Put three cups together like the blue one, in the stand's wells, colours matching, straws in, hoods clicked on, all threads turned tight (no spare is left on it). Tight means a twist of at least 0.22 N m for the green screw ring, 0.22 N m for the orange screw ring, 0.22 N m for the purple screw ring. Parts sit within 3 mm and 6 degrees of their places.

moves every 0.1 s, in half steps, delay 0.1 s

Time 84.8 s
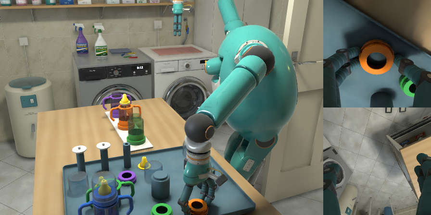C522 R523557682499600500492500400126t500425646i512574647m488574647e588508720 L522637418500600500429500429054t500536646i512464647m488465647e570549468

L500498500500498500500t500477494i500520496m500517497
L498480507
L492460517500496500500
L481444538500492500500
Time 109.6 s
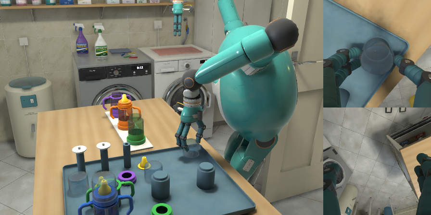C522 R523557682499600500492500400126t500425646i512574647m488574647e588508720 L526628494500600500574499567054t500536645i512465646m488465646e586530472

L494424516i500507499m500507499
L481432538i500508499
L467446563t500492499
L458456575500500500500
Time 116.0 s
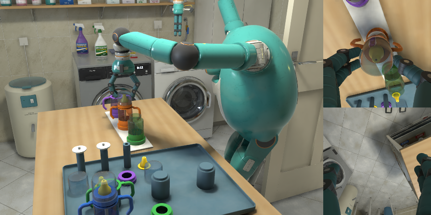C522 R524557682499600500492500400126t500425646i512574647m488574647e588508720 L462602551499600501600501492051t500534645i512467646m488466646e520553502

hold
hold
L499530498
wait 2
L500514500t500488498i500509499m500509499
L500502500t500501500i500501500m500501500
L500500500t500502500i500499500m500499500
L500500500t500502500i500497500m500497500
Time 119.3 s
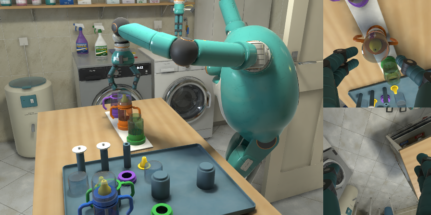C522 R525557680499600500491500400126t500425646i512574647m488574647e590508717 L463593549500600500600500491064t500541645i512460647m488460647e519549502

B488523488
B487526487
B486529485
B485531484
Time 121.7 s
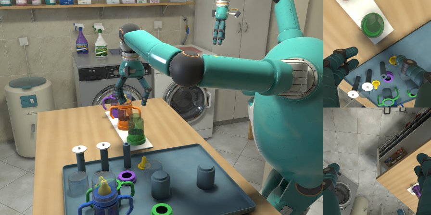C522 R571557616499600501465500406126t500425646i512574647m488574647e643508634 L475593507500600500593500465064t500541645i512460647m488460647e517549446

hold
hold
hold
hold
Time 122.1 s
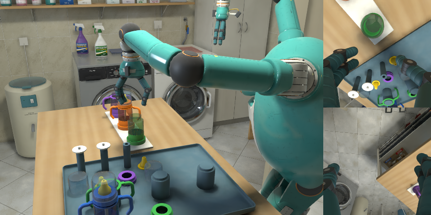C522 R571557617499600500465500406126t500425646i512574647m488574647e643508634 L475593507500600500593500464064t500541645i512460647m488460647e517549446

hold
hold
L499502488500492500500t500502501i500499500m500499500
L497504474500484500500t500503501i500497500m500497500
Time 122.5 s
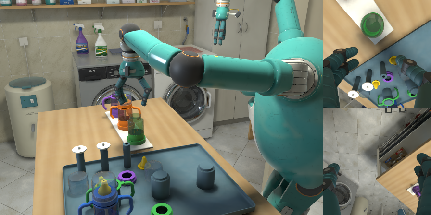C522 R571557616499600500465500406126t500425646i512574647m488574647e643508634 L475593507500600500593500464064t500541645i512460647m488460647e517549446

L495504458500476500500t500503500
L492504448500470500500
L491506444500468500500
L493508442500466500500
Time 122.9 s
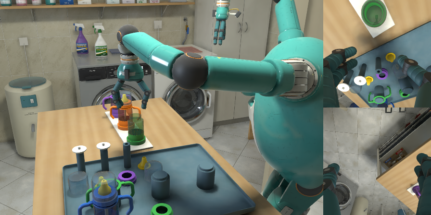C522 R571557616499600500465500406126t500425646i512574647m488574647e643508634 L474594499500600500598500481069t500544645i512458647m488458647e519549440

L493506442500466500500
L493506442500466500500
L491506442500466500500
L491508444498468501500
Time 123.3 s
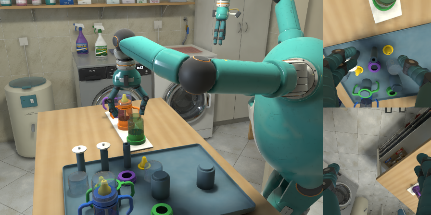C522 R571557616499600500465500406126t500425646i512574647m488574647e643508634 L473595486500600501600500507070t500544645i512458647m488457647e523549431

L491506442498466501500
L493506442500466500500
L493506444500466500500
L493506442500466500500
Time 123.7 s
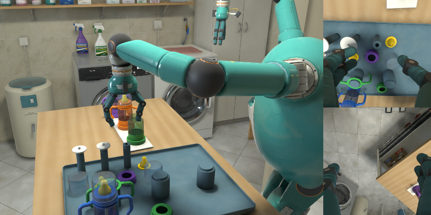C522 R571557616499600500465500406126t500425646i512574647m488574647e643508634 L471597474500600500595500532070t500544645i512458647m488457647e527549425

L491506442500466500500
L491508442500466500500
L493506444498468501500
L493506442498468501500
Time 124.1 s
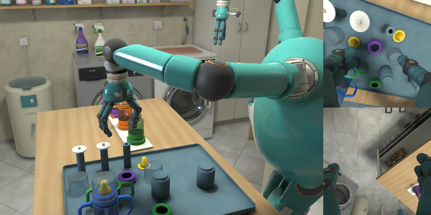C522 R571557616499600500465500406126t500425646i512574647m488574647e643508634 L469598461500600501583499555070t500544645i512458647m488457647e531549419

L491506442500466500500
L493506442500466500500
L493508444498466501500
L493506444498466501500
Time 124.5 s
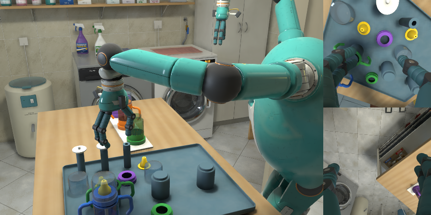C522 R571557616499600500465500406126t500425646i512574647m488574647e643508634 L467600447500600500564500577070t500544645i512458647m488457647e535549414

L491506442500466500500
L491508442500468500500
L493510444501468502500
L494514448499470502500
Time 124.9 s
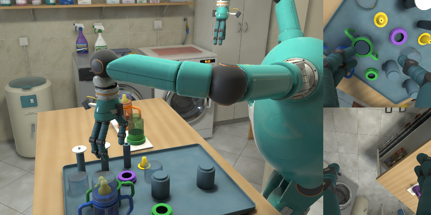C522 R571557616499600500465500406126t500425646i512574647m488574647e643508634 L465601436501600500546500589070t500544645i512457647m488457647e536549413

L496530460498476501500
L495544472500484500500e499504498
L496548486500492500500e501508498
L498540494e499510498
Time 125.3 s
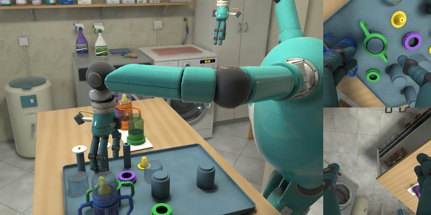C522 R571557616499600500465500406126t500425646i512574647m488574647e643508634 L464608427500600500529500596070t500544645i512457647m488457647e537550411

L500526500
L501508502500500500500
hold
hold
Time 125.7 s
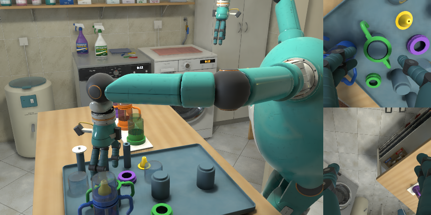C522 R571557616499600500465500406126t500425646i512574647m488574647e643508634 L464613426500600500527500596070t500544645i512457647m488457647e537551411

hold
hold
L500498500
L500496500
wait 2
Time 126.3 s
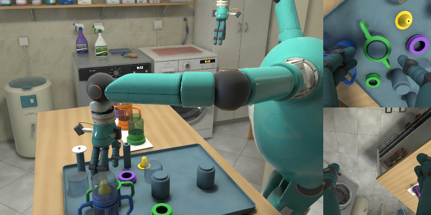C522 R571557616499600500465500406126t500425646i512574647m488574647e643508634 L464613426500600500527500596070t500544645i512457647m488457647e537551411

hold
L500516500
L500530500
L501538502
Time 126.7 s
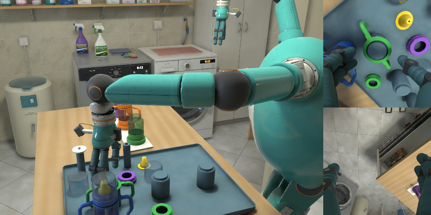C522 R571557616499600500465500406126t500425646i512574647m488574647e643508634 L464615426500600500527500596070t500544645i512457647m488457647e537552411

L501536502
L502530499
L500522500
L500512500
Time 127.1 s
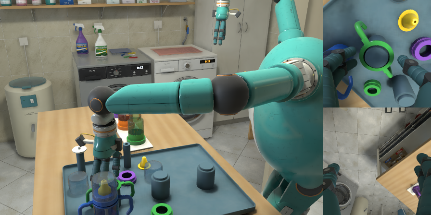C522 R571557616499600500465500406126t500425646i512574647m488574647e643508634 L464622426500600500527500596070t500544645i512457647m488457647e537554411

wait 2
Lt500495500i500504500m500504500
Li500505500m500505500
L499500498t500495500i500505500
Lt500495500i500505500m500505500
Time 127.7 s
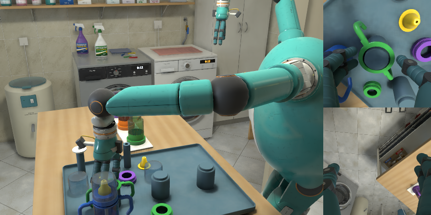C522 R571557616499600500465500406126t500425646i512574647m488574647e643508634 L464623426500600500527500596064t500541645i512460647m488460647e537555411

Lt500499500i500501500m500501500
Lt500495500i500504500m500504500
Lt500491499i500507499m500507499
Lt500488498i500509498m500509498
hold
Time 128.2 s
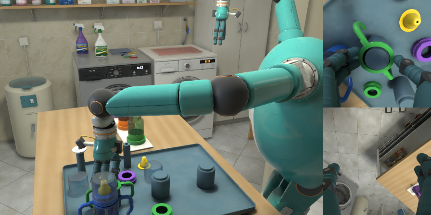C522 R571557616499600500465500406126t500425646i512574647m488574647e643508634 L464623426500600500527500596055t500536645i512464647m488464647e537555411

Lt500488498i500510499m500509499
hold
Li500509499
hold
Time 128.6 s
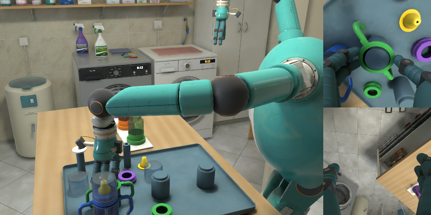C522 R571557616499600500465500406126t500425646i512574647m488574647e643508634 L464623426500600500527500596054t500536645i512465647m488465647e537555411

hold
L500498500
L500478500
L501452502
L503432510
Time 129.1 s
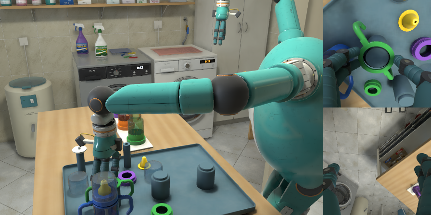C522 R571557616499600500465500406126t500425646i512574647m488574647e643508634 L464620426500600500527500596054t500536645i512465647m488465647e537554411

L502426524
L506440554
L509458582
L512468598
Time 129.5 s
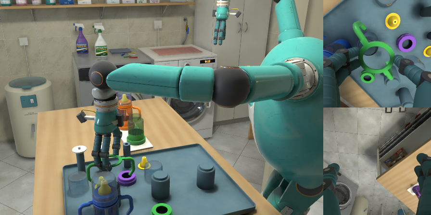C522 R571557616499600500465500406126t500425646i512574647m488574647e643508634 L465606434500600500527500596054t500536645i512465647m488465647e537550412

L511470603
L511470603
L511470603e474490536
L512474607
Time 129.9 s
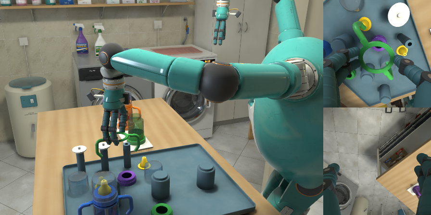C522 R571557616499600500465500406126t500425646i512574647m488574647e643508634 L468599457500600500527500596054t500536645i512465647m488465647e532549417

L512478607
L511492605
L512500608
L512506608
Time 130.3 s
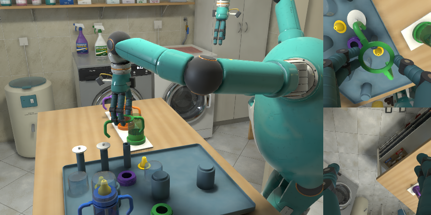C522 R571557616499600500465500406126t500425646i512574647m488574647e643508634 L470596480500600500527500596054t500536645i512465647m488465647e525548427

L512508607
L512510607
L511512605501500502500
L510522593
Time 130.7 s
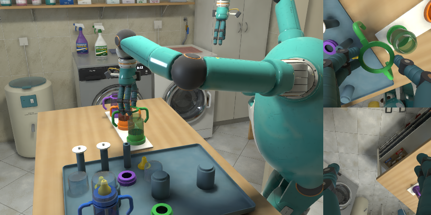C522 R571557616499600500465500406126t500425646i512574647m488574647e643508634 L473597504501600500528500596054t500536645i512465647m488465647e518550442

L508536577
L505544550
L502542524
L502526508
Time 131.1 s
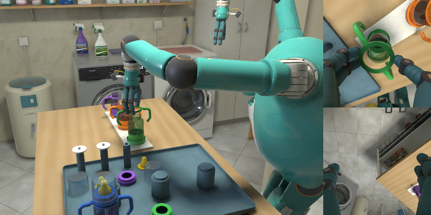C522 R571557616499600500465500406126t500425646i512574647m488574647e643508634 L475606519500600500527500596054t500536645i512465647m488465647e514555455

hold
hold
hold
hold
L502504499
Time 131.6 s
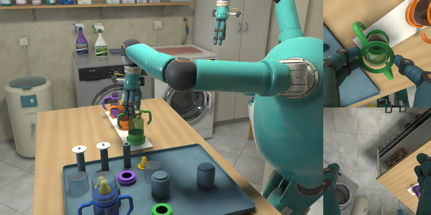C522 R571557616499600500465500406126t500425646i512574647m488574647e643508634 L475607519500600500527500596054t500536645i512465647m488465647e514555455

L506508498
L506510498
L502510499
L500510500
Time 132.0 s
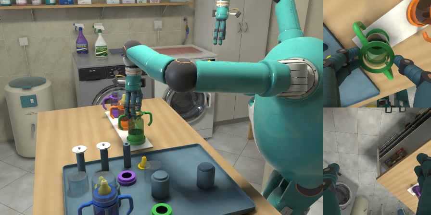C522 R571557616499600500465500406126t500425646i512574647m488574647e643508634 L476609519500600500527500596054t500536645i512465647m488465647e514556454

L500508500
hold
hold
hold
L500504500
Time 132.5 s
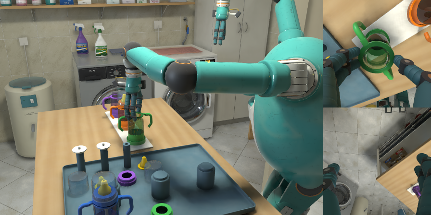C522 R571557616499600500465500406126t500425646i512574647m488574647e643508634 L476610519500600500527500596054t500536645i512465647m488465647e514557454

L500510500
L500514500
L501512502
L501510502
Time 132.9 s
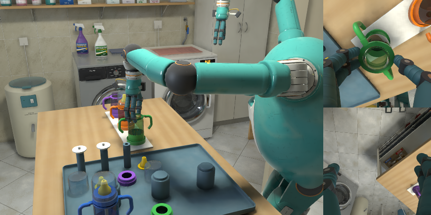C522 R571557616499600500465500406126t500425646i512574647m488574647e643508634 L476612519500600500527500596054t500536645i512465647m488465647e514557454

L500508500
Le500494500
L500502500
hold
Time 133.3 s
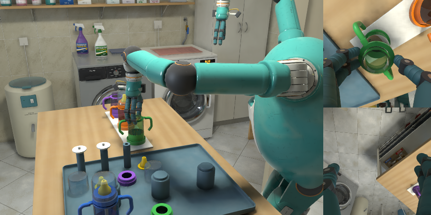C522 R571557616499600500465500406126t500425646i512574647m488574647e643508634 L476614519500600500527500596054t500536645i512465647m488465647e514557454

hold
Lt500494499i500504499m500504499
L500502500t500501500i500501500m500501500
Lt500502500i500499500m500499500
L500500500t500503500i500497500m500497500
L500492500t500503500i500496500m500496500
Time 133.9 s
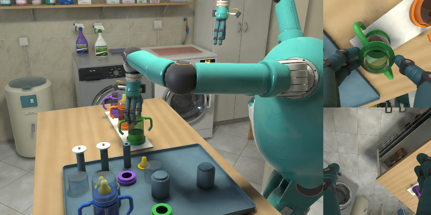C522 R571557616499600500465500406126t500425646i512574647m488574647e643508634 L476614519500600500527500596057t500538645i512464647m488464647e514557454

L500482500t500503500i500496500m500496500
L497470495m500497500
L493462487
L485462467t500501500
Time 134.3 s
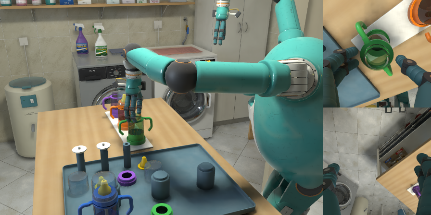C522 R571557616499600500465500406126t500425646i512574647m488574647e643508634 L476610518500600500528500596064t500541645i512460647m488460647e514556454

L474468443
L465482424
L461496415
L460502413
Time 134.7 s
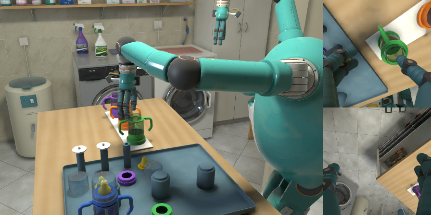C522 R571557616499600500465500406126t500425646i512574647m488574647e643508634 L470604507500600500527500596065t500542645i512460647m488459647e516553447

L460502411
L460502411
L460502413
L461504417
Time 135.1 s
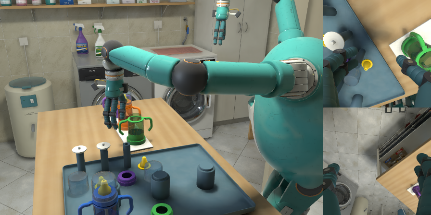C522 R571557616499600500465500406126t500425646i512574647m488574647e643508634 L462604488500600500528500596065t500542645i512460647m488459647e519553439

L465502424
L472502443500500500500
L481500461
L490500480
